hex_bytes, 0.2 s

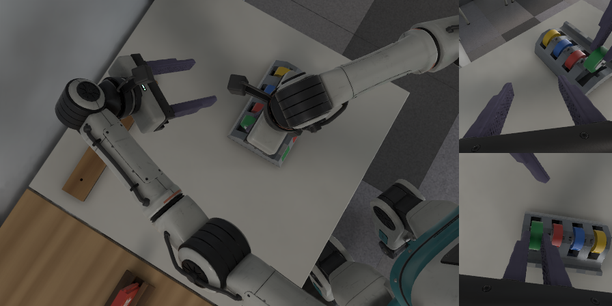R 47 845 206, -19 98 12, 51 0 86, 18. L -66 846 287, 63 69 36, 50 0 -87, 74. Base. Camera 971, -1 98 18, 100 1 0

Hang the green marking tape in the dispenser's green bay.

7E77FB85C800800800FF58008008008008008006C9800800800
